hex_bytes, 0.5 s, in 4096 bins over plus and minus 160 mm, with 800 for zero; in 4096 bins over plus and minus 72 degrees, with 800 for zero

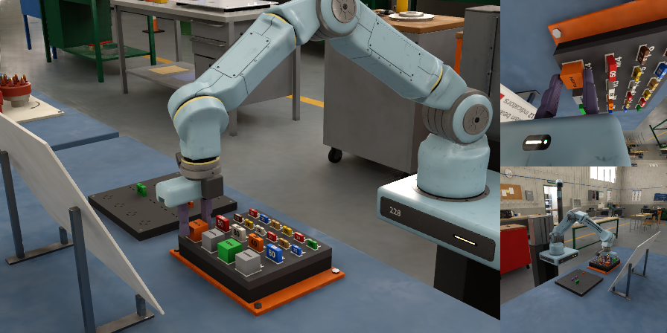R -90 466 990, 0 100 1, 80 0 61, 33. Base. Camera 537, -1 35 94, 100 2 0

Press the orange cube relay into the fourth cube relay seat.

7F38CF4B28008008008AF800800800
